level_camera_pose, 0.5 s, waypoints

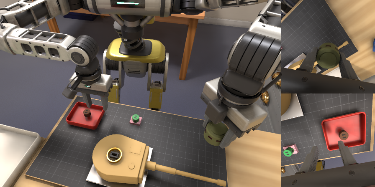R -145 474 410, 0 100 0, -97 0 22, 46. L 173 374 239, 1 100 0, 43 0 -90, 48. Base. Camera 555, 0 72 70, 100 0 0
R464619353500600500403500522046 L543593310501600500543500410048 B500500500

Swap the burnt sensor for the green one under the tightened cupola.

R494621348500600500403500522046 L543593310501600500543500410039
